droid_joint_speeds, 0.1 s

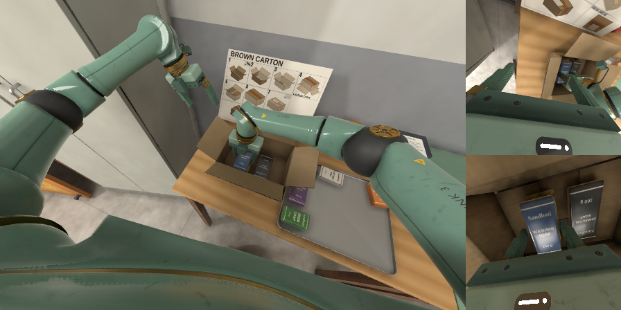R joints 80 -5 -101 62 -126 88 52, 482 59 49, 0 -1 -100, -15 -99 0, 65. L joints 73 44 -57 83 119 -106 -122, 562 239 216, 9 -36 -93, -18 -92 34, 110. Torso joints 338. Base. Camera 135 18 582, 54 14 -83, 25 -97 0

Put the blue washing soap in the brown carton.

[0.00, 0.00, 0.00, 0.01, 0.00, 0.00, 0.01, 0.41, 0.00, 0.01, 0.00, 0.01, 0.00, 0.00, 0.00, 0.00, 0.000, 0.000, 0.000, 0.00]
